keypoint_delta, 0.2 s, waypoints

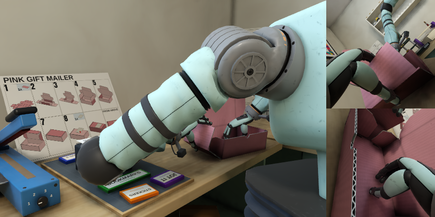R 270 301 978, -4 100 6, -99 -5 12, 23, tips 13 22 105, 18 57 105, 3 57 105. L 133 247 882, 62 57 54, -45 82 -35, 81, tips 12 11 103, 18 -89 104, 4 -90 105. Base. Camera 1118, 0 17 98, 100 -1 0

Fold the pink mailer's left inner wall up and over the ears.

R501507498503500500494499501t509496501i500499500m501500500 L501500503504497503500495501t500500501i500500500m500501501 B500500500
